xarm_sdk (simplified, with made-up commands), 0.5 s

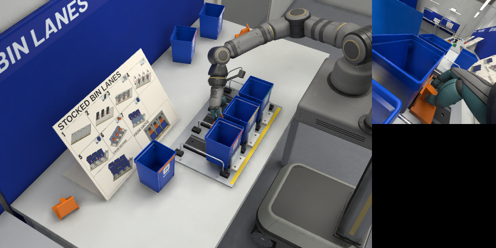R 399 268 62, -34 -1 -94, -4 100 1, 9, tips 13 27 104, 18 49 105, 4 48 105. Base. Camera -32 1212 1159, 35 -57 -74, -86 -52 -1
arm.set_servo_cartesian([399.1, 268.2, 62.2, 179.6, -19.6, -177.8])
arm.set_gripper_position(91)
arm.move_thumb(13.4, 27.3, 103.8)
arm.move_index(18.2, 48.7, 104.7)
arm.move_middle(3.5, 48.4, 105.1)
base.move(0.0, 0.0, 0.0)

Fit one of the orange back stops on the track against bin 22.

arm.set_servo_cartesian([398.8, 267.7, 57.7, 178.1, -19.5, -177.3])
arm.set_gripper_position(0)
arm.move_thumb(15.2, 45.3, 96.7)
arm.move_index(17.2, 38.0, 100.5)
arm.move_middle(3.7, 42.1, 102.3)
